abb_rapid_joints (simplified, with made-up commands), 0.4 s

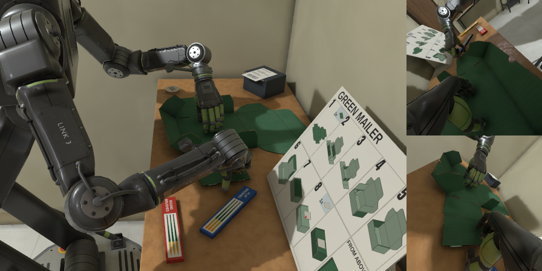R joints 17 41 -25 97 74 -62 -45, 449 -201 805, 5 11 -99, 47 88 12, 30, tips 16 16 107, 16 78 108, 6 44 74, -10 40 66, -21 40 59. L joints 31 21 -33 90 63 -82 -53, 450 72 817, 1 0 -100, -5 100 0, 61, tips 15 -8 124, 21 -84 125, 4 -84 125, -12 -85 122, -28 -87 109. Torso joints 443. Base. Camera 188 -946 1422, 21 83 -52, 97 -24 2
T_ROB_R: MoveAbsJ [17.2,41.3,-24.8,97.1,73.8,-61.9,-44.9], v10, fine, tool0;
T_ROB_R: g_MoveTo 30.0;
T_ROB_R: Set_thumb [15.9,15.7,107.4];
T_ROB_R: Set_index [15.9,77.9,108.1];
T_ROB_R: Set_middle [5.9,43.6,74.4];
T_ROB_R: Set_ring [-10.0,40.0,66.2];
T_ROB_R: Set_little [-21.1,39.6,58.9];
T_ROB_L: MoveAbsJ [30.7,20.6,-33.0,89.8,63.2,-82.4,-53.4], v10, fine, tool0;
T_ROB_L: g_MoveTo 61.1;
T_ROB_L: Set_thumb [14.9,-8.1,124.2];
T_ROB_L: Set_index [20.8,-84.4,125.0];
T_ROB_L: Set_middle [4.0,-84.0,124.9];
T_ROB_L: Set_ring [-12.2,-85.4,121.8];
T_ROB_L: Set_little [-27.6,-87.0,108.9];
Set_torso [442.8];
Set_base [0.0,0.0,0.0];

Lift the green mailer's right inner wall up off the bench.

T_ROB_R: MoveAbsJ [16.9,40.5,-25.3,96.0,73.3,-61.1,-45.7], v20, fine, tool0;
T_ROB_R: g_MoveTo 30.2;
T_ROB_R: Set_thumb [15.8,15.5,107.4];
T_ROB_R: Set_index [15.9,78.0,108.0];
T_ROB_R: Set_middle [5.7,43.8,74.3];
T_ROB_R: Set_little [-21.4,39.7,58.5];
T_ROB_L: MoveAbsJ [30.0,20.5,-33.2,88.2,63.2,-81.7,-54.7], v20, fine, tool0;
T_ROB_L: g_MoveTo 57.6;
T_ROB_L: Set_thumb [13.9,-12.4,124.7];
T_ROB_L: Set_index [21.1,-84.1,125.3];
T_ROB_L: Set_middle [3.2,-86.7,125.9];
T_ROB_L: Set_ring [-12.1,-85.0,121.0];
T_ROB_L: Set_little [-27.5,-86.9,109.3];
